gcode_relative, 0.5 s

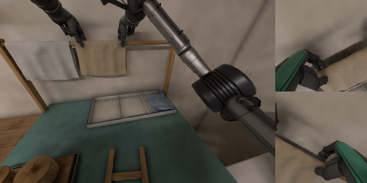R 696 15 366, 37 23 -90, 91 11 41, 18, tips 15 30 125, 24 63 126, 7 64 127, -10 42 57, -22 41 52. L 676 198 366, 19 -18 -96, -98 -14 -17, 18, tips 15 -29 125, 25 -61 127, 6 -61 127, -10 -42 57, -22 -41 52. Base. Head -6 26. Camera 150 -9 425, 83 -9 -55, -10 -100 1

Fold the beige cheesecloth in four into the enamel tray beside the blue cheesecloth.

T1 G91 G1 X-3.0 Y-0.8 Z5.6 A0.0 B0.0 C0.0 S0.0
T2 G91 G1 X-1.5 Y-0.2 Z6.0 A0.0 B0.0 C0.0 S0.0
